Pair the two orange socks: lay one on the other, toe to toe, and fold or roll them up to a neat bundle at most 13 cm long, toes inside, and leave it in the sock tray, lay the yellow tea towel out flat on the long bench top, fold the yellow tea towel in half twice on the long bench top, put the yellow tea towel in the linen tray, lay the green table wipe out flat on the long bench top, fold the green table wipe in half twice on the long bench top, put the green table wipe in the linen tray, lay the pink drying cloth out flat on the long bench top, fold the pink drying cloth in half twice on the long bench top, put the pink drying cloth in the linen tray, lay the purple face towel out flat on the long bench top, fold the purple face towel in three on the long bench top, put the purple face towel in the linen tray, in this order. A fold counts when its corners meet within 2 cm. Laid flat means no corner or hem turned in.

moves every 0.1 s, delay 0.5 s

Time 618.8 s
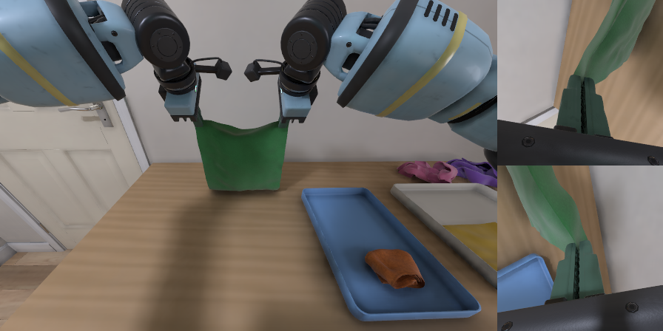C533 R524534354499580560499440580002e587515286 L469534355499581559501559419002e408508281 E500532

R499510474495500500500 L500510474495500500500
R499510474495500500500 L501510473495500500500
R499510474495500500500e505499498 L501511474494500500500e493499496
R500510476495500500500 L501511476494500500500
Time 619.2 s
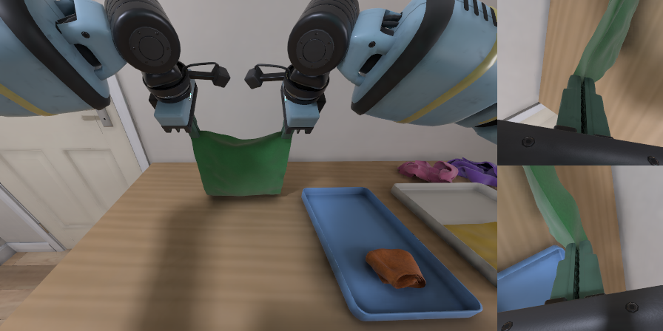C533 R525537344499583555499445583002e591516285 L469537345499583555501555417002e403510279 E500532

R500506485 L500506485
R500503495498500500500 L500503495
hold
hold
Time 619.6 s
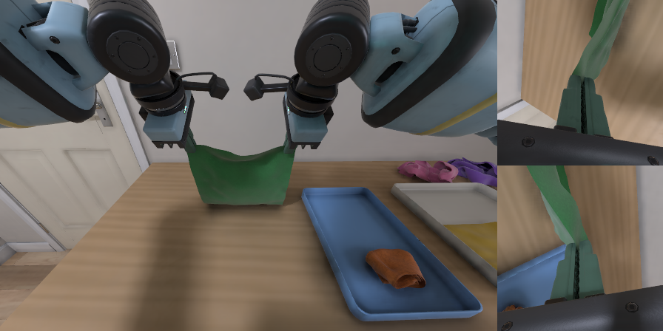C533 R524542331499587549499451587002e594517285 L469542332499588548501548412002e400510278 E500532

hold
hold
hold
hold
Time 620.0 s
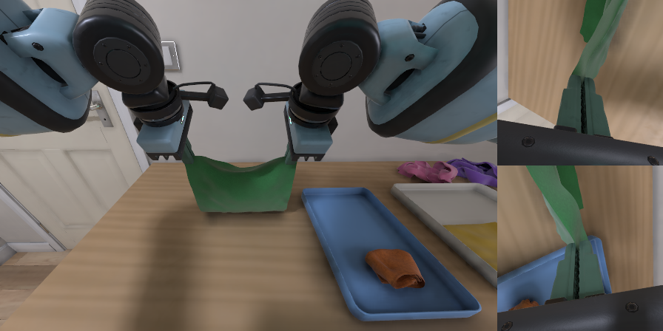C533 R524543329499588547499453588002e595518284 L469544329499589547501547411002e399511277 E500532

R500506490497500500500 L500506490497500500500
R500512481495500500500 L500513479495500500500
R500516477493500499500 L500517476493500500500
R501518478492500499500 L501517479492500500500
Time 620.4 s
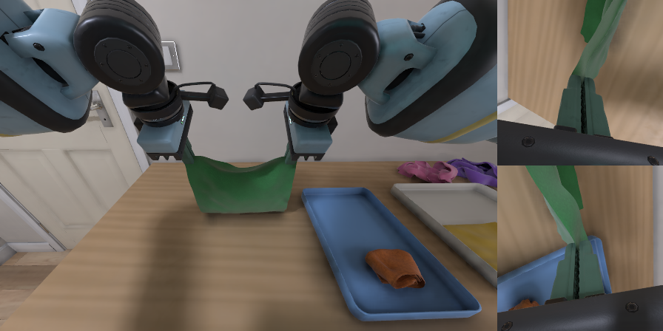C533 R524543329499588547499453588002e595518284 L469544330499589547501547412002e399511277 E500532

R501520479491500500500 L501519480492500500500
R501521481491500500500 L500520481492500500500e496505500
R500522483491500500500 L499521482491500500500
R499523484491500500500 L499522484490500500500
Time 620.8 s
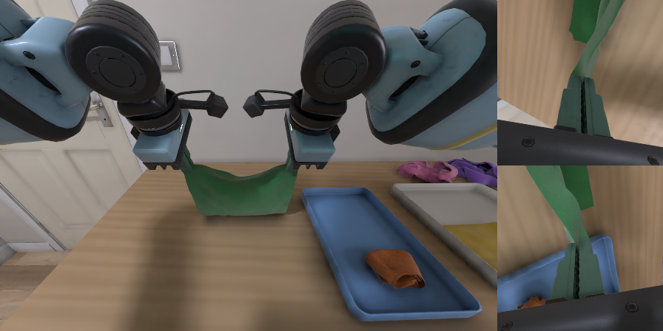C533 R524547323499591541499459591002e596519285 L469548323499591541501541409002e397512277 E500532

R500525485489500500500e502511502 L499524485489500500500
R500525487488500500500 L500525487488500500500
R500524492488500500500 L501526491488500499500
R499524498489500500500 L501526498488500499500
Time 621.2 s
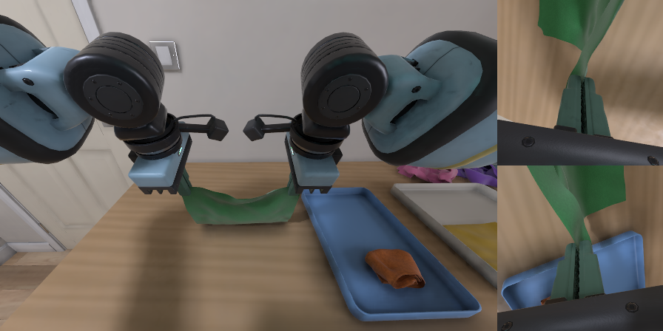C533 R524556314500596530499470596002e597524285 L469557314499595530501530405002e396515278 E500532

R500522507490500500500 L500523507489500500500
R501519514491500500500 L499519514492500500500
R501516520494500500500 L499516519495500500500e509508507
R501515522497500500500e493507504 L500514522497500500500
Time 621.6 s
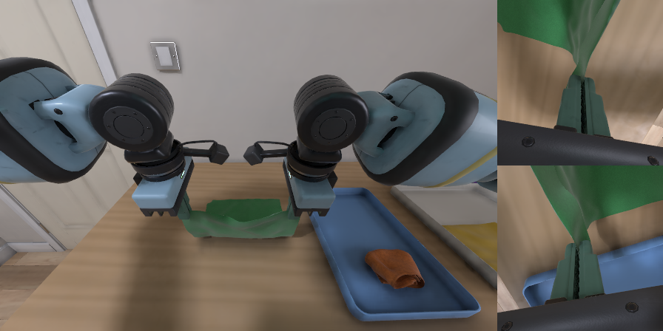C533 R524567309500599513499487599002e597530287 L469568309500599513501513401002e396521280 E500532

R501513523498500500500 L500512523498500500500
R501511524 L499511524499500500500
R500512524499500500500 L499512524499500500500
R499512524 L500512523499500500500
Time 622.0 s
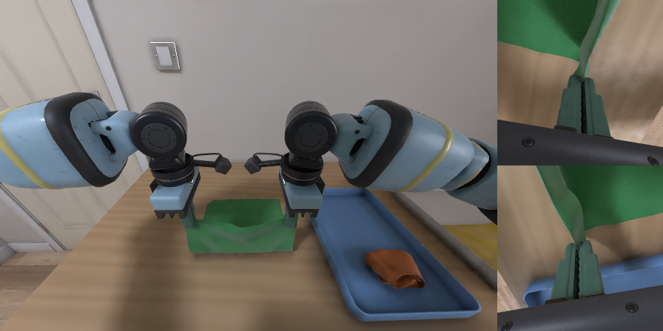C533 R525575314500600500499500600002e595535288 L469576314500600500501500400002e399526283 E500532

R500513523 L500512524e512504506
R500514522 L500513523
R500515522501500500500 L500514522501500500500
R498515521 L500515521502500500500
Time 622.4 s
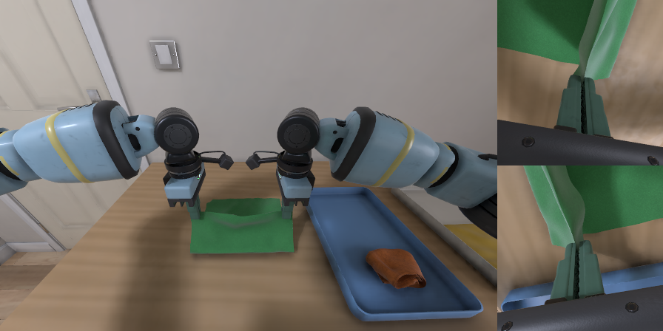C533 R525581325500600497499503600002e591537290 L469581325500600497501497400002e403529286 E500532

R499511517502500500500 L500511517
R500508511 L500507511
R500504506 L500503505
hold
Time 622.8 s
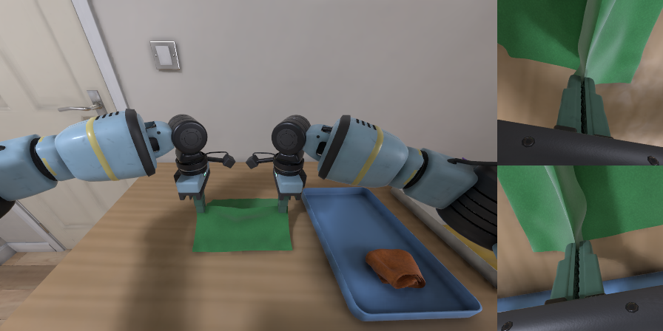C533 R525587334500600497499503600002e586541292 L469587334500600497501497400002e408532289 E500532

hold
hold
hold
R500493496 L500493496
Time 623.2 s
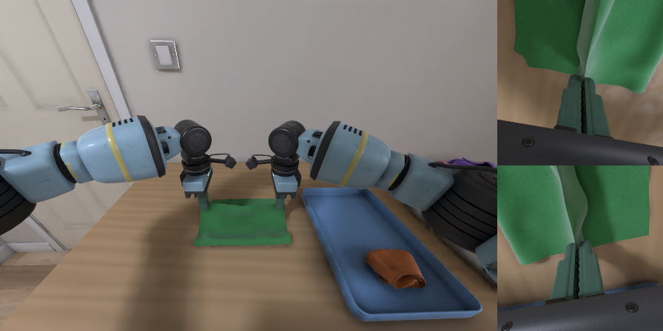C533 R524590339500600499499501600002e583542293 L469590339500600498501498400002e411535290 E500532

R500486492 L500486492
R500480487e507487497 L500479488
R500477485500500500500 L501476485501500500500
R500475484 L502475483
R500476484500500500500 L501476483
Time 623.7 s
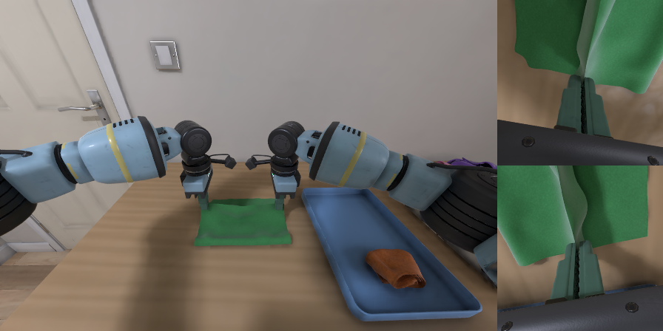C533 R524590339500600499499501600002e584542292 L469590339500600498501498400002e410534290 E500532

R501474484 L500476485
R500473483 L501475484e495485494
R499474483e503484497 L500475483499500500500
R499475483498500500500e503479496 L500474483498500500500
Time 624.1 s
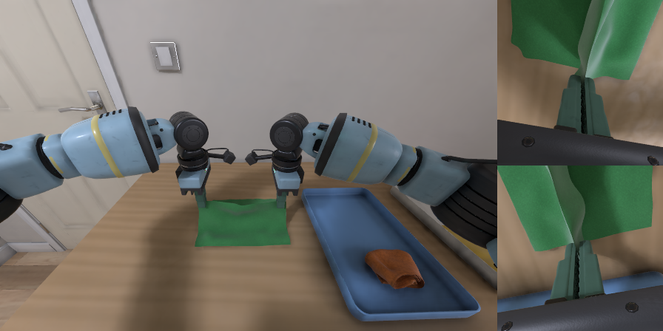C533 R524581333500600500499500600002e587538292 L469581333500600500501500400002e407530288 E500532

R500475483e503475494 L500473483
R501476483498500500500 L500475483498500500500
R501475484e504476492 L500475483
R501476484498500500500 L499477484498500500500
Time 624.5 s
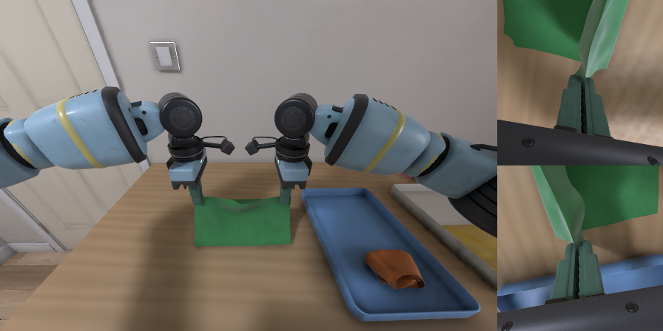C533 R524570327499600500499500600002e589531290 L469570327500600500501500400002e405523285 E500532

R500475483e501481493 L499476483
R500476482498500500500 L500476483498500500500
R500476482 L500476482
R500476482498500500500 L500475481498500500500e499484493
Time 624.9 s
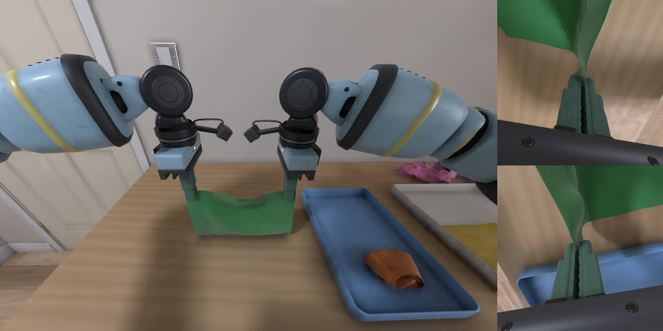C533 R524559319499600498499502600002e591522287 L469559318500600498501498400002e403518283 E500532

R501476482 L499476480
R501476482498500500500 L499476480498500500500
R501477482498500500500 L500477481
R501477481498500499500 L501477483498500500500
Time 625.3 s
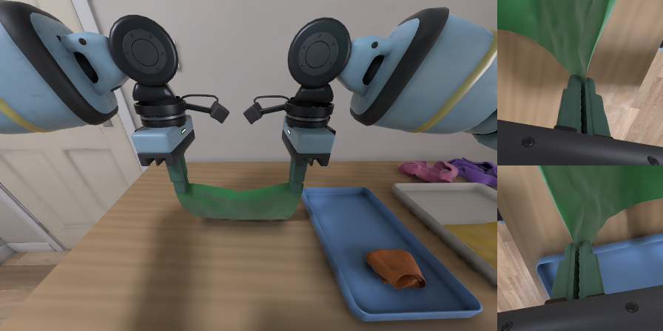C533 R524548312500600496499504600002e592514284 L469548312500600496502496400002e403513280 E500532

R501476480498500500500 L501477482498500500500
R500477479498500500500e499486492 L501477481498500501500
R500477478498500500500 L501478480498500500500e502486492
R500478477498500500500 L500479479498500500500
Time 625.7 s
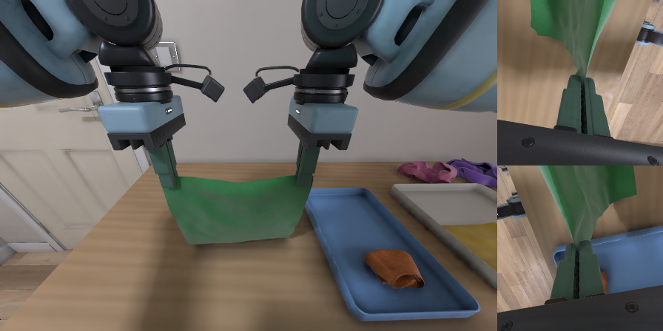C533 R525539304499600494499506600002e592510282 L469539303500600494502494400002e402508278 E500532

R499480476497500500500 L499481477497500500500
R499483477496500500500 L500484476496500500500
R500487482 L501487481
R501492488498500500500 L500491487498500500500
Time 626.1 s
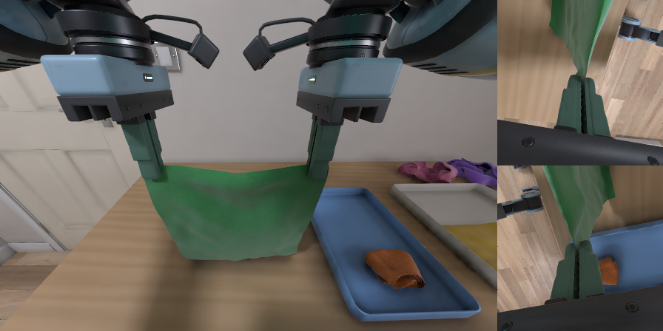C533 R525528295500600491499509600002e592503279 L469528295499600491502491400002e403503275 E500532

R501496494 L500496494
R500499498
hold
hold
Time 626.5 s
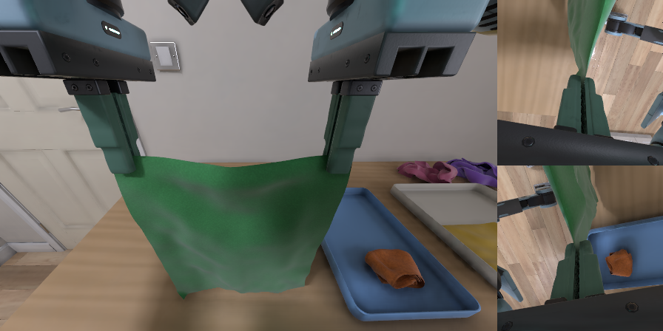C533 R525520286500599488499512599002e591500277 L469521286500599487502487401002e403499272 E500532

hold
hold
hold
hold
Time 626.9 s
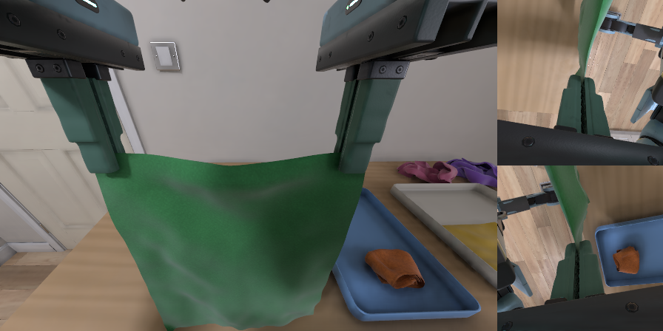C533 R525519283500599486499514599002e591499276 L469519283500599486502486401002e403498272 E500532

hold
hold
hold
hold
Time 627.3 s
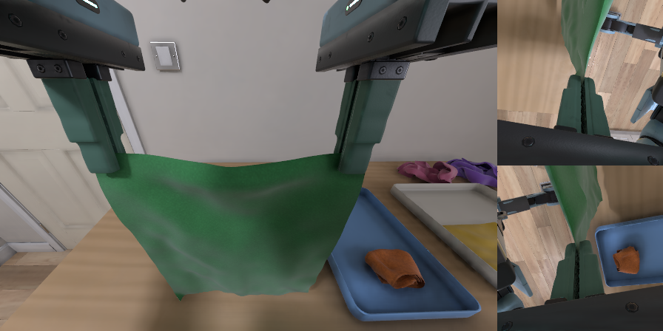C533 R525519283500599486499514599002e591499276 L469519283500599486502486401002e403498272 E500532

hold
hold
hold
hold
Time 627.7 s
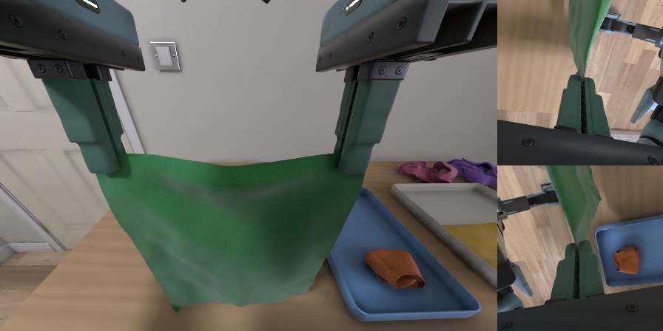C533 R525519283500599486499514599002e591499276 L469519283500599486502486401002e403498272 E500532

hold
hold
hold
hold
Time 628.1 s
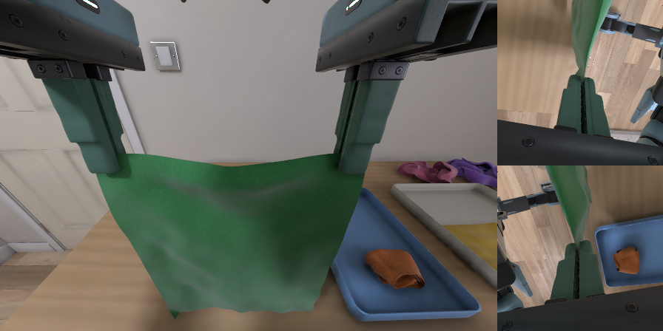C533 R525519283500599486499514599002e591499276 L469519283500599486502486401002e403498272 E500532

hold
hold
hold
hold
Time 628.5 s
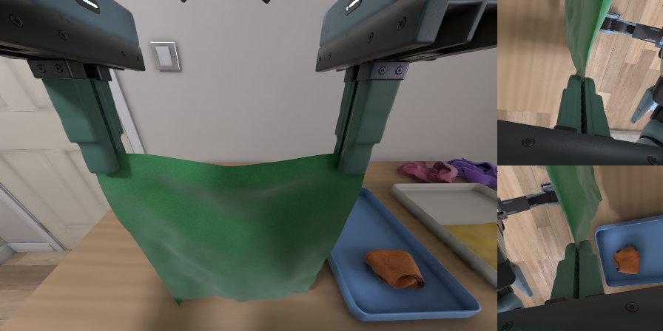C533 R525519283500599486499514599002e591499276 L469519283500599486502486401002e403498272 E500532

hold
hold
hold
hold
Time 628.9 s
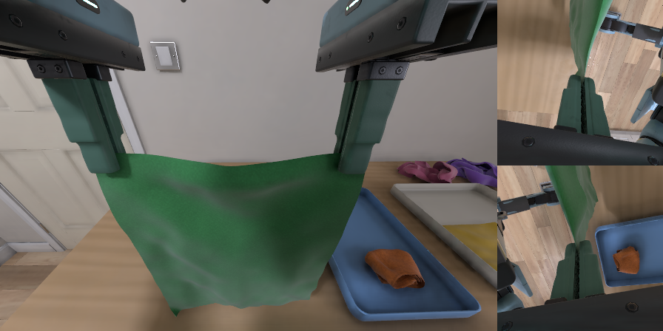C533 R525519283500599486499514599002e591499276 L469519283500599486502486401002e403498272 E500532

hold
hold
hold
R500507502 L500507501
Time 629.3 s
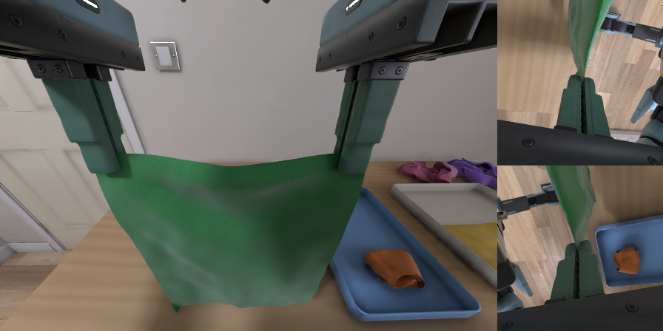C533 R525519283500599486499514599002e591499276 L469519283500599486502486401002e403498272 E500532

R499514506 L500514504
R500517514 L500517513e498507504
R500516521 L500517522
R500515525e498508506 L500515526
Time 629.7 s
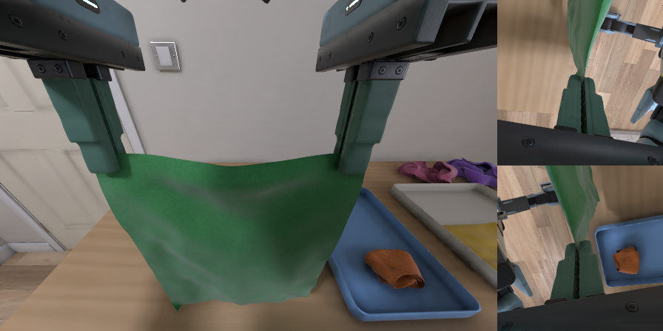C533 R525519283500599486499514599002e591499276 L469519283500599486502486401002e403498272 E500532

R500514526 L500513526
R500513526 L500512526
R499513527 L500512527
R499512527 L499513527
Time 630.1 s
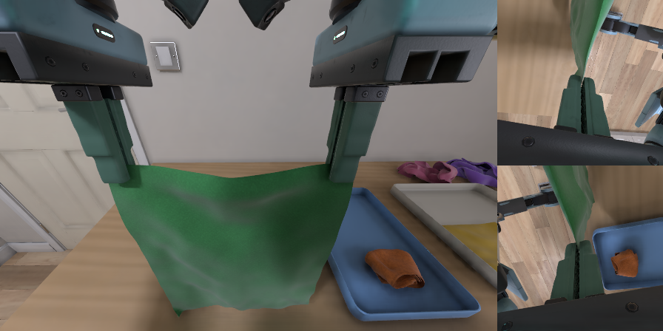C533 R525525289500599486499514599002e592503279 L469526289500599486502486401002e402502274 E500532

R500512525 L499514525501500500500
R500514524501500500500e494506504 L499515524e505506505
R499516524 L500516525
R500517523501500500500 L500517525501500500500
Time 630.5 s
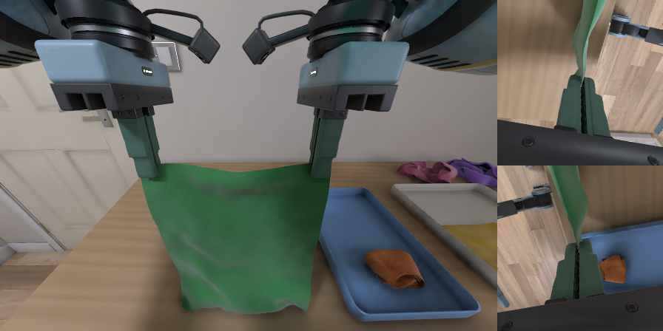C533 R525530299500599486499514599002e590508282 L469531299500599486502486401002e405506278 E500532

R501519523e497504503 L500519524
R500519523501500500500e496499501 L500519523501500500500
R499518522502500500500 L501518521
R499520522 L500519520501500500500
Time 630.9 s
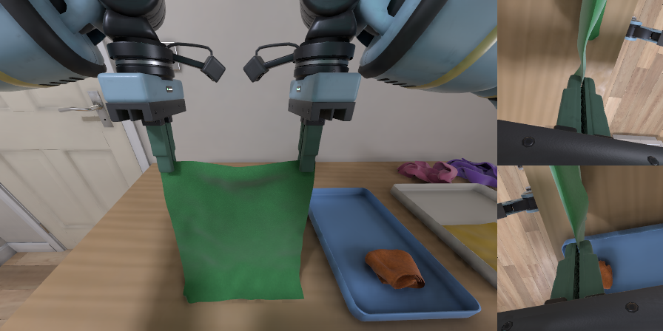C533 R525536309500599486499514599002e587510284 L469536310500599486502486401002e407509281 E500532

R500521522501500500500 L500520521502500500500
R500521520501500500500 L500521521
R499521518502500500500 L500522520
R499522518 L500523518501500500500
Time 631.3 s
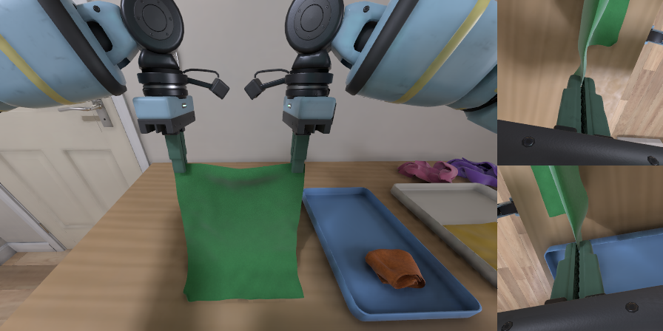C533 R525544320500599487499513599002e584512286 L469545320500599487502487401002e410514284 E500532

R500522518501500500500e494509504 L500523518502500500500
R500522518501500500500 L499523518502500500500
R500522518502500500500 L500522518e507508504
R499523518 L500523518501500500500
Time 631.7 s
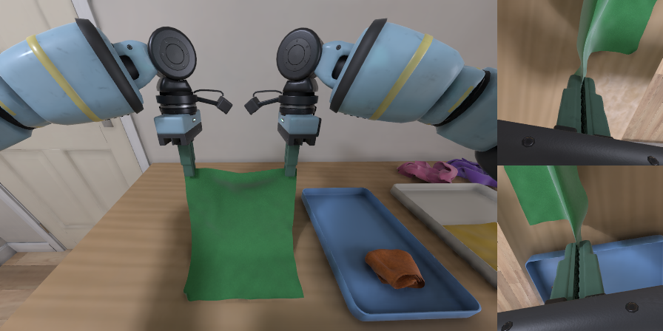C533 R524553329500599489499511599002e582518289 L469554329500599489501489401002e413519287 E500532

R500524518501500500500 L500522518502500500500
R499524518502500500500 L499523518
R499525518 L499524517502500500500
R500524518502500500500e490510503 L500524517
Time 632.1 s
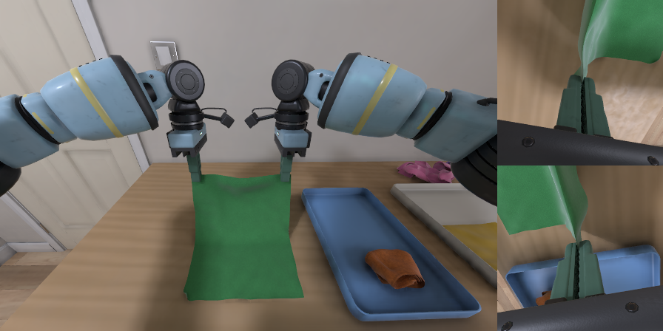C533 R524563336500600491499509600002e579522291 L469564337500600490501490400002e416523289 E500532

R500524517 L500523517502500500500
R501524517502500500500 L500523517
R500524517 L500524517
R500523518502500500500 L500525517502500500500
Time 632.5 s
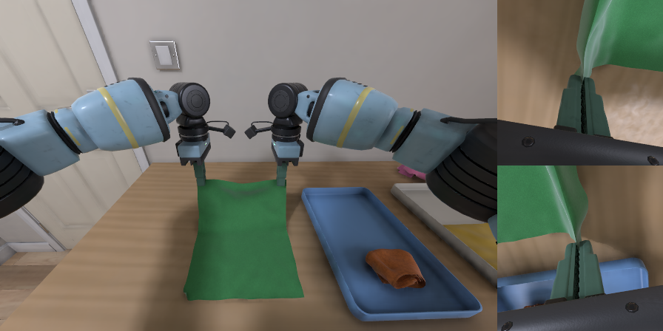C533 R524574345500600493499507600002e574528293 L469575345500600492501492400002e419528291 E500532

R499522518502500500500 L500524517
R500523518502500500500 L500524517502500500500
R500523516502500500500 L500523516502500500500
R500520512502500500500 L500518511502500500500
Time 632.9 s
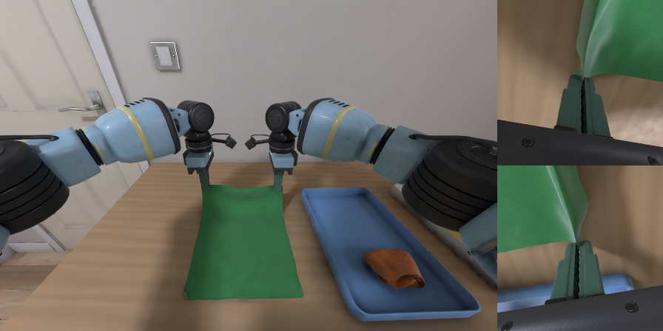C533 R524584352500600495499505600002e569534294 L469584352500600494501494400002e425534293 E500532

R500513507502500500500 L500512506502500500500
R500506503 L500506502
hold
hold
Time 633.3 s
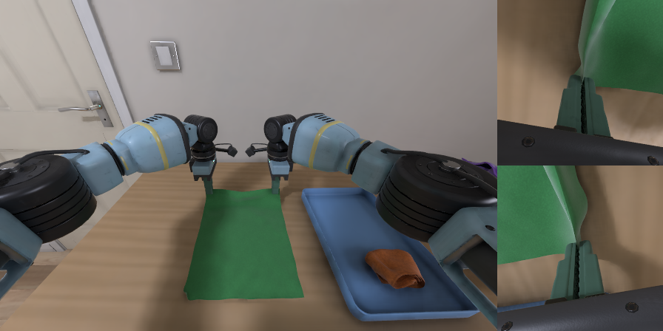C533 R524594359500600496499504600002e560540295 L469594359500600496501496400002e431540295 E500532

hold
R501497500506500499500 L500495500506500501500e484491498
R501492499512500499500 L500490500512499501500
R501490499515500500500 L500489501516499500500
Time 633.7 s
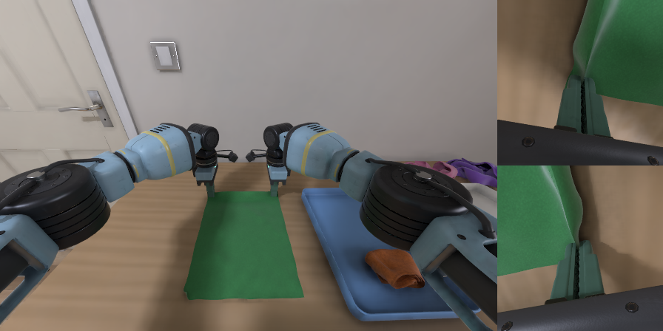C533 R524598362499600499499501600002e558542295 L469599362500600498501498400002e432542295 E500532

R500491502517500501500 L500492503517500499500
R499499501514500501500 L500499502514501499500
R499507498508500501500 L500507498508500500500
R499511495 L500511494502500500500
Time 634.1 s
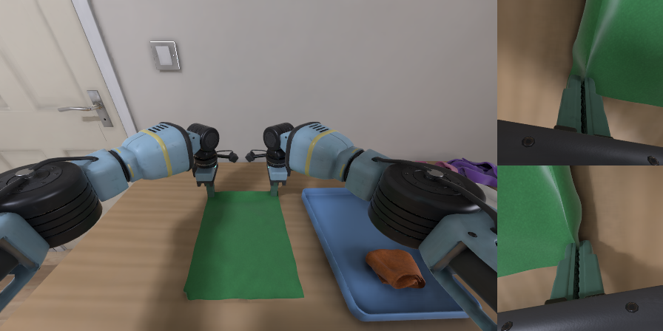C533 R524596362500599511499489599002e566540295 L469596362499599510502510401002e426539294 E500532

R500511493498500500500 L500511492498500500500
R500508492494500500500 L500508492494500500500
R500505491490500500500e492501501 L500505492491500500500e508500502
R500503494492500500500 L500502495492500500500
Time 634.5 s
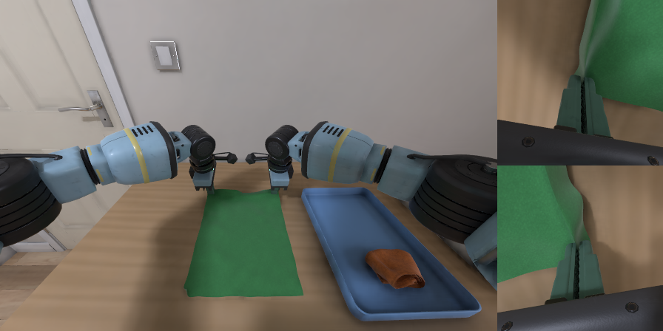C533 R524596362500596527499473596002e578538294 L469596362499596526502526404002e416538292 E500532

L500501498
R500501499499500500500
hold
hold
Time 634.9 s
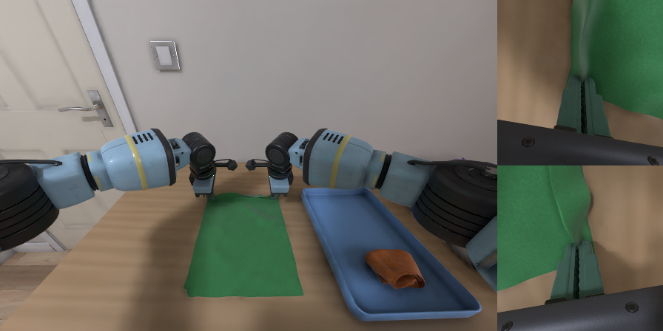C533 R524600359499598519499481598002e577540294 L469600358499598519502519402002e416539292 E500532

hold
hold
hold
hold
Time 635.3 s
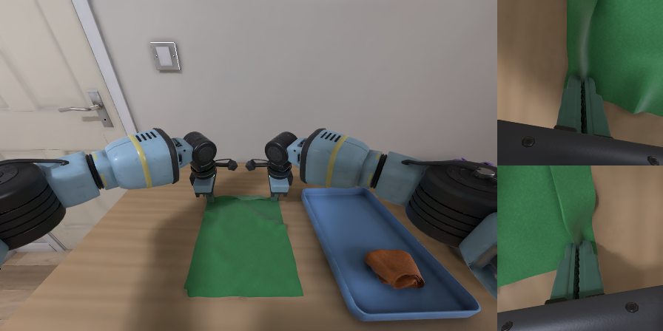C533 R524600358499599516499484599002e576540294 L469601358499599516502516401002e417539292 E500532

R500502501494500500500 L500502500494500500500
R500504501489500499500 L500504500489500500500
R500505501489500499500 L501505501489500500500
R500504501492500500515 L501503501492500500514
R500503501495500500507 L500501502495500500507
R500503503498500500512 L500501504497500500505
R500503505 L500501506
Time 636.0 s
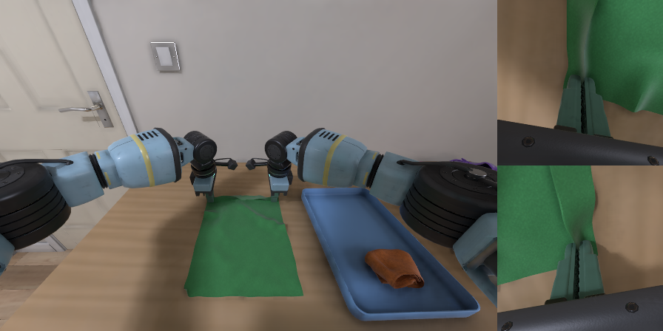C533 R524601358500600508499492600002e571542295 L469601358499600508502508400002e421541293 E500532

R500503506500500500508 L500501506500500500511
R501503507 L499501506
R501503506500500499509 L500501506500500500508
R500503505 L500501505
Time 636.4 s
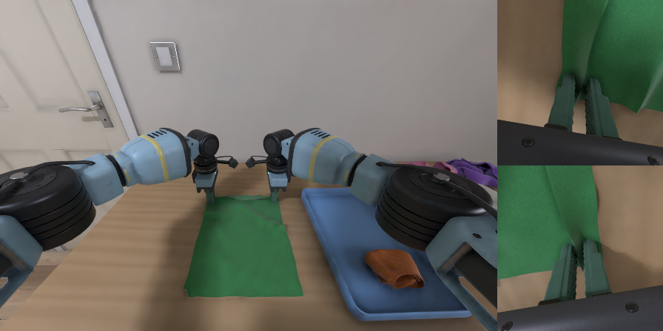C533 R524601359499600499499501600016e564543295 L469602359500600499502499400016e428542295 E500532

R500503505500500500508 L500501505500500500508
R500503506 L500501506
R501503506500500500507 L500502506500500500507
R500503505 L500501505
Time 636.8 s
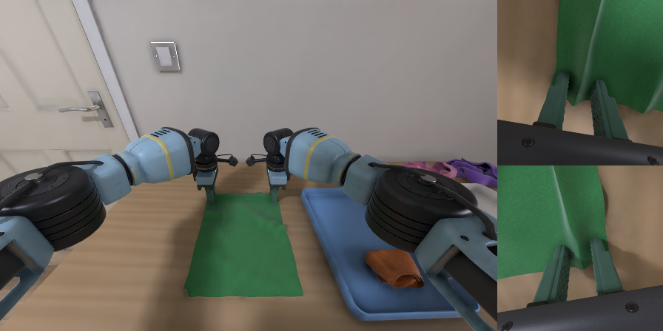C533 R524601362500600499499501600032e560544295 L469602361500600499502499400032e432543295 E500532

R501502505 L500501504
R500500503501500500500 L500499503501500500500
R500496501502500500500 L500495501502500500500
R501488498502500500500 L500487498503500500500
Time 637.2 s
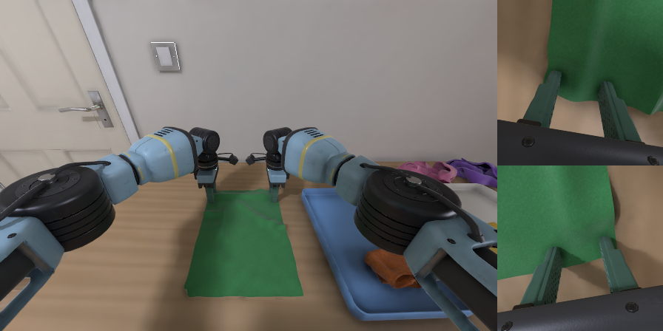C533 R524601364499600500499500600047e555545295 L469602364500600499502499400047e435544295 E500532

R501481495502501500500 L500480494503500500500
R505481493502501500500 L497480489502502500500
R509485492 L493483485501504500500e474485497
R513484490500500501500e530486499 L489483479500506500500
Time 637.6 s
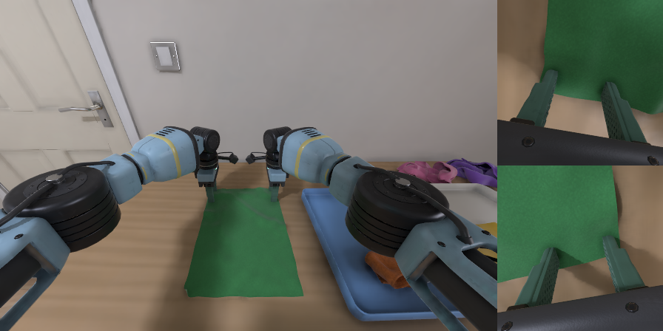C533 R524601365499600501498499600047e554544294 L469601364500600500502500400047e435543295 E500532

R514481487500499502500 L488481473500507500500
R515481485500500502500 L489482469501508500500
R513482484500500502496 L492484467501509500495e465487486
R511488483500500502500 L496491464501510499500
